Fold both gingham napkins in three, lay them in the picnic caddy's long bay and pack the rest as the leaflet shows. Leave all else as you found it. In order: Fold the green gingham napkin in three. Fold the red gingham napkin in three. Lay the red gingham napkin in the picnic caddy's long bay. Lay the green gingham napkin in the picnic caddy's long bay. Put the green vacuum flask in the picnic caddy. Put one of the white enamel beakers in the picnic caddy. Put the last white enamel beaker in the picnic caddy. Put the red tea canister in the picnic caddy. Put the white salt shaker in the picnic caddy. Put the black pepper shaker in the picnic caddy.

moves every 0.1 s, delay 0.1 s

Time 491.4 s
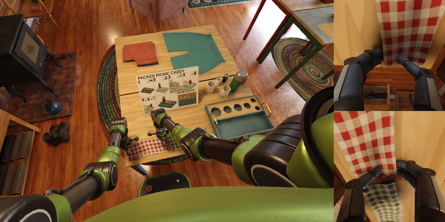C562 R493755330499600500481500598031t500476645i512524646m488523647e530648291 L438755316501600499518499402031t500524645i512477647m488476646e442652262

R503502493t500505500i500496500m500495500 L501501493t500496500i500505500m500505500
Rt500504500i500496500m500495500 L501501493t500496500i500505500m500505500
R502502496t500504500i500496500m500495500 Lt500496501i500505500m500505500
Rt500504501i500496501m500495500 Lt500497501i500505500m500505500
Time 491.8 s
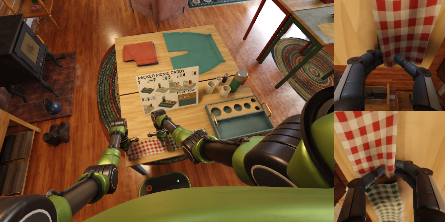C562 R493755329500600500481500598020t500482645i512520646m488517647e531649289 L439755314501600499518499402019t500518645i512483647m488482646e442652260

Ri500496501m500495500 Lt500496501i500505500m500505500
Rt500504501i500495500m500495500 Lt500496500i500505500m500505500
Rt500505500i500494500m500496500 Lt500495500i500504500m500505500
Rt500502500i500497500m500499500 Lt500495498i500504498m500504498
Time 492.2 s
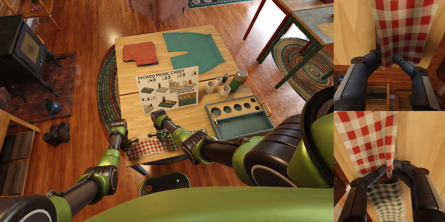C562 R493755329500600500481500598010t500486646i512515647m488512647e531649289 L439755314501600499518499402009t500514645i512488647m488488647e442653260

Rt500509496i500492497m500492497 Lt500486494i500511496m500511496
Rt500517492i500486494m500485494 Lt500479489i500517492m500516492
Rt500518491i500485493m500484493 Lt500483491i500514494m500514494
Rt500512494i500490496m500489495 Lt500487493i500512495m500511495
